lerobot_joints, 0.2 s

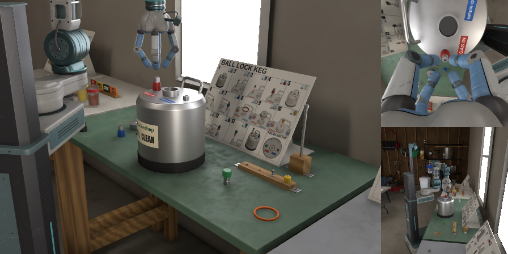R joints 11 83 -5 111 -1 74 168, 208 -330 303, 0 0 -100, -17 99 0, 32, tips 0 -26 157, 26 0 157, 0 26 157, -26 0 157. Torso joints 592. Base. Camera -1042 -642 554, 93 15 -34, 16 -99 1
{"j1.pos": 10.6, "j2.pos": 82.7, "j3.pos": -4.9, "j4.pos": 110.6, "j5.pos": -0.7, "j6.pos": 74.2, "j7.pos": 167.5, "grip.pos": 20, "thumb_x.pos": 0.0, "thumb_y.pos": -25.5, "thumb_z.pos": 157.4, "index_x.pos": 25.5, "index_y.pos": 0.0, "index_z.pos": 157.2, "middle_x.pos": 0.0, "middle_y.pos": 25.7, "middle_z.pos": 157.3, "ring_x.pos": -25.6, "ring_y.pos": 0.0, "ring_z.pos": 157.3, "t1.pos": 591.9, "forward.pos": 0.0, "left.pos": 0.0, "turn_left.pos": 0.0}

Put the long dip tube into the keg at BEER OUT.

{"j1.pos": 10.8, "j2.pos": 82.9, "j3.pos": -4.9, "j4.pos": 110.7, "j5.pos": -1.0, "j6.pos": 74.2, "j7.pos": 167.4, "grip.pos": 20, "thumb_x.pos": 0.0, "thumb_y.pos": -26.4, "thumb_z.pos": 157.4, "index_x.pos": 25.3, "index_y.pos": 0.0, "index_z.pos": 157.4, "middle_x.pos": 0.0, "middle_y.pos": 25.7, "middle_z.pos": 157.0, "ring_x.pos": -25.8, "ring_y.pos": 0.0, "ring_z.pos": 157.2, "t1.pos": 591.9, "forward.pos": -1.9, "left.pos": 0.0, "turn_left.pos": 0.1}
